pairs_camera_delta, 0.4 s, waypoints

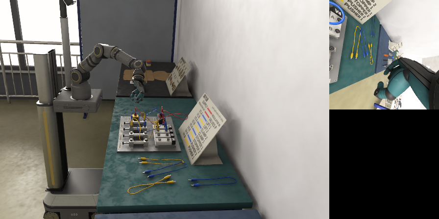R -168 -41 1492, -53 84 -8, 62 33 -71, 13, tips 14 21 90, 14 58 92, 5 37 62. Base. Camera 832, 6 -92 -39

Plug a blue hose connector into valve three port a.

position x=+2 y=+3 z=-2 rotation rx=+0.1 ry=+0.0 rz=+0.1 grip=+1 thumb thumb_x=+0 thumb_y=+0 thumb_z=+0 index index_x=+0 index_y=+0 index_z=+0 middle middle_x=+0 middle_y=+0 middle_z=+0 | base forward=+55 left=-59 turn_left=+0.1
